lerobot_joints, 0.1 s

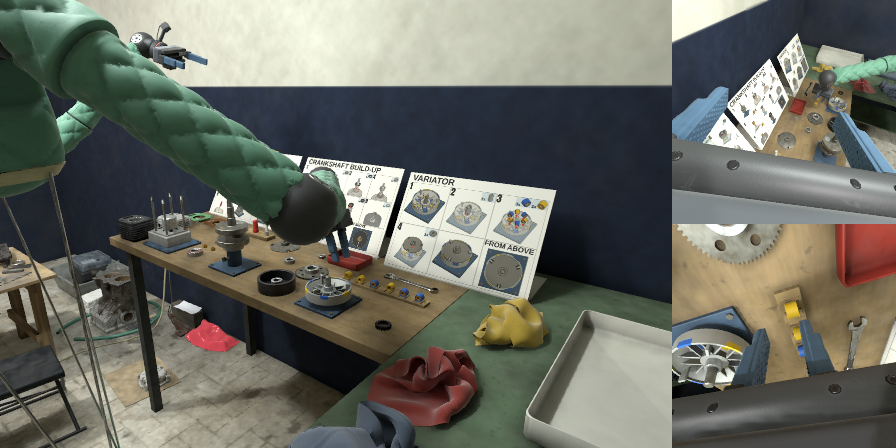R joints 38 44 -58 96 -140 97 -46, 733 -342 76, 1 -31 -95, 100 -2 2, 32. L joints 30 40 2 112 -79 78 -41, 744 323 600, 35 -89 -30, -94 -33 -13, 110. Torso joints 885. Base. Camera -143 -1101 534, 71 63 -30, 66 -75 -1
{"right_j1.pos": 37.6, "right_j2.pos": 43.9, "right_j3.pos": -57.7, "right_j4.pos": 96.0, "right_j5.pos": -139.6, "right_j6.pos": 96.7, "right_j7.pos": -45.8, "right_grip.pos": 29, "left_j1.pos": 30.5, "left_j2.pos": 40.3, "left_j3.pos": 1.8, "left_j4.pos": 111.7, "left_j5.pos": -79.4, "left_j6.pos": 78.1, "left_j7.pos": -40.6, "left_grip.pos": 100, "t1.pos": 885.1, "forward.pos": 0.0, "left.pos": 0.0, "turn_left.pos": 0.0}

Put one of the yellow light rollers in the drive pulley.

{"right_j1.pos": 39.1, "right_j2.pos": 42.8, "right_j3.pos": -59.6, "right_j4.pos": 94.3, "right_j5.pos": -140.5, "right_j6.pos": 97.2, "right_j7.pos": -49.5, "right_grip.pos": 30, "left_j1.pos": 30.4, "left_j2.pos": 40.3, "left_j3.pos": 1.8, "left_j4.pos": 111.8, "left_j5.pos": -79.4, "left_j6.pos": 78.0, "left_j7.pos": -40.6, "left_grip.pos": 100, "t1.pos": 885.2, "forward.pos": 0.1, "left.pos": 0.0, "turn_left.pos": 0.0}
